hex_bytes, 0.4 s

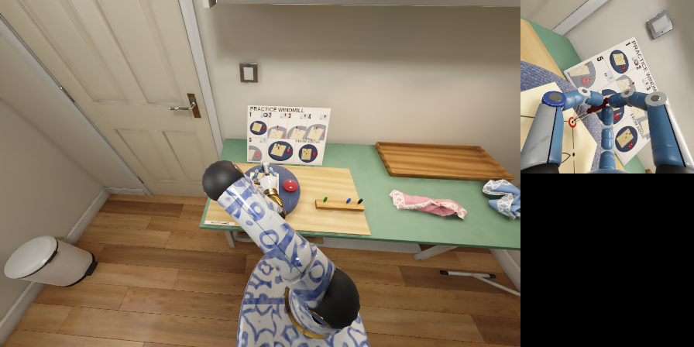R 14 614 555, -18 0 98, 85 -50 16, 11, tips 0 -15 133, 9 5 132, -12 8 133. Base. Head 0 50. Camera 1540, 0 77 64, 100 0 0

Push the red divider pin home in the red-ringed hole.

7D180D81D800800800F12800800800800800800800800800800800800800800
